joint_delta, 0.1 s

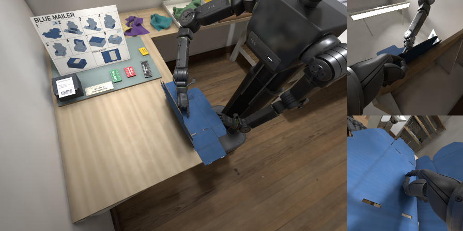R joints 48 37 -90 92 73 -27 -31, 428 -39 782, 7 8 -99, 20 98 10, 0, tips 27 65 80, 24 96 100, 4 34 53, -9 32 50, -19 31 46. L joints -28 -1 -5 64 149 -65 -165, 262 55 718, 75 -47 -47, -40 25 -88, 0, tips 28 -66 79, 24 -92 102, 5 -34 54, -8 -32 49, -19 -31 46. Torso joints 791. Base. Camera 752 354 1597, -28 -41 -87, -90 42 9

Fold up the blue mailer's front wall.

R500489495491470483524500t500500500i500485505m500501500r500499501l500500501 L438510491625478590537500t500500500i500500500m500500500r500500500l500500501 B500500500
